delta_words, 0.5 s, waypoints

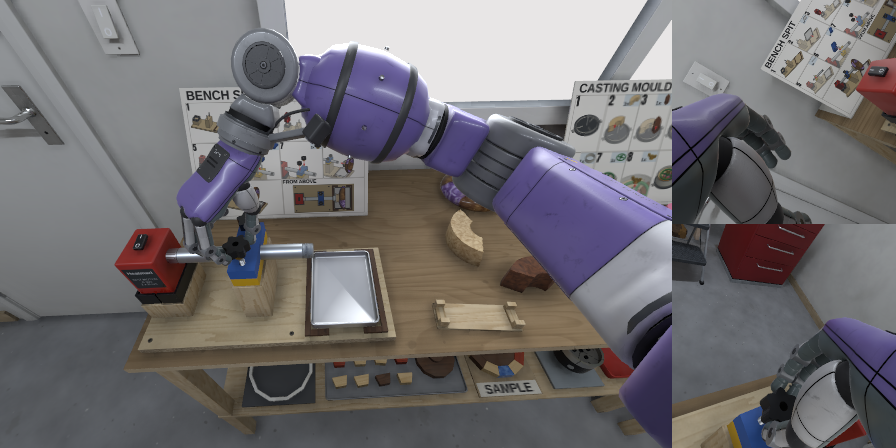R -139 294 249, -1 100 0, -73 -1 -69, 26, tips 15 26 124, 24 67 126, 6 67 125, -10 43 56. L -464 238 197, -23 91 35, -35 26 -90, 53, tips 15 -13 124, 21 -81 126, 4 -81 125, -12 -81 122. Base. Head -22 45. Camera 492, 0 71 70, 100 0 0

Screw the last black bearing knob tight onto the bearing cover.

R left 1 down 13 ccw 1 tipleft 1 close 15t500509498i499496499m500496499r500500501 L right 0 open 1t500499500i500500500m500500500r500500500 B500500500
